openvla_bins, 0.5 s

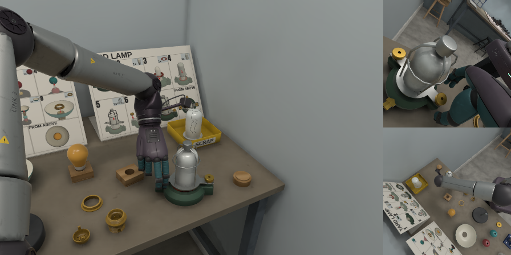R -87 128 760, -6 86 51, 25 50 -83, 61, tips 15 9 125, 23 85 126, 6 85 125, -10 40 66, -21 39 60. Camera 558, 6 -86 -50

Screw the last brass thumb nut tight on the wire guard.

129 127 131 128 140 136 116 128 132 127 128 124 128 128 126 127 128 128 128 128 128 128
